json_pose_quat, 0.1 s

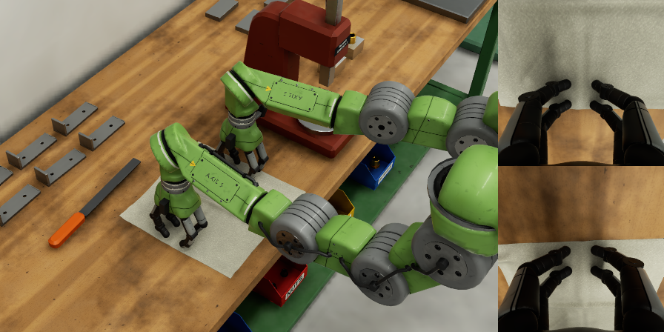R 655 -65 15, 0 0 -100, -100 -2 0, 30, tips 18 -23 147, 18 23 146, -18 23 146, -18 -23 147. L 652 166 15, 0 0 -100, -100 -1 0, 30, tips 18 23 147, 18 -23 146, -18 -23 146, -18 23 146. Camera -56 958 1287, 39 -58 -71, -82 -57 2
{"right": {"position": [0.655, -0.065, 0.015], "rotation": [0.002, -0.714, 0.701, -0.001], "gripper": 0.030, "thumb": [0.018, -0.023, 0.147], "index": [0.018, 0.023, 0.146], "middle": [-0.018, 0.023, 0.146], "ring": [-0.018, -0.023, 0.147]}, "left": {"position": [0.652, 0.166, 0.015], "rotation": [0.001, -0.711, 0.703, -0.001], "gripper": 0.030, "thumb": [0.018, 0.023, 0.147], "index": [0.018, -0.023, 0.146], "middle": [-0.018, -0.023, 0.146], "ring": [-0.018, 0.023, 0.146]}}

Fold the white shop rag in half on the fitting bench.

{"right": {"position": [0.655, -0.065, 0.012], "rotation": [0.002, -0.712, 0.702, 0.000], "index": [0.018, 0.023, 0.147], "middle": [-0.018, 0.023, 0.147]}, "left": {"position": [0.652, 0.166, 0.011], "rotation": [0.001, -0.710, 0.704, 0.000], "index": [0.018, -0.022, 0.146], "middle": [-0.018, -0.023, 0.147], "ring": [-0.018, 0.023, 0.147]}}
